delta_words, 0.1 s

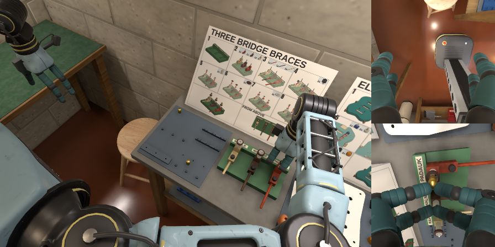R 289 606 320, 0 100 0, -60 0 -80, 2, tips 19 -9 109, 19 9 109, -19 7 109, -19 -7 110. L -392 506 500, 0 100 0, 86 0 -52, 112, tips 19 66 131, 19 -66 131, -19 -66 131, -19 66 131. Base. Camera 1553, 2 81 59, 100 -2 0

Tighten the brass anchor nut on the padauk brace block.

R right 1 down 1 away 1 cw 2 close 2t500503498i500495497m500498497r500503497 L right 0 B500500500
